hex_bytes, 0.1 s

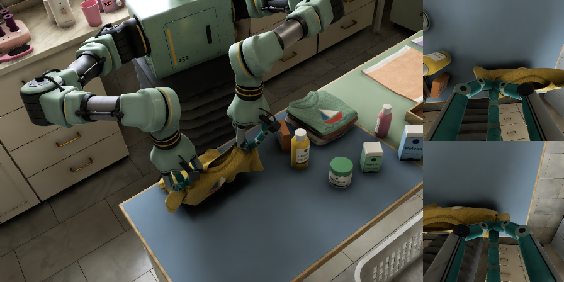R -156 722 611, 4 100 7, -100 4 -7, 2, tips 0 -9 145, 6 5 145, -8 5 145. L -3 716 707, -10 99 -6, -43 -10 -90, 1, tips 0 9 145, 8 -4 144, -7 -4 145. Base. Camera 1704, -9 70 71, 99 12 0

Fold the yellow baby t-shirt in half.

8567D885080B8017FFE698008008008008008008008008008588278537F2800802EA0800800800800800800800800800800800800
